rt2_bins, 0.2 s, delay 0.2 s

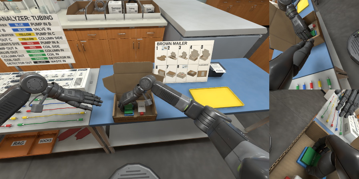R 444 15 831, 0 0 -100, -9 100 0, 44, tips 15 17 124, 21 77 125, 4 76 125, -13 75 122, -27 73 109. L 392 253 923, -3 9 -100, -27 96 9, 30, tips 55 -104 74, 26 -144 97, 4 -153 102, -18 -145 97, -39 -120 88. Base. Head -3 46. Camera 87 -2 1397, 67 -4 -74, -5 -100 0

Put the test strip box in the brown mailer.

0 128 128 128 128 128 128 124 127 111 130 128 138 129 128 134 129 128 133 128 128 131 128 128 128 128 128 128 128 178 128 128 128 128 128 128 128 128 128 128 128 128 128 128 128 128 128 128 128 128
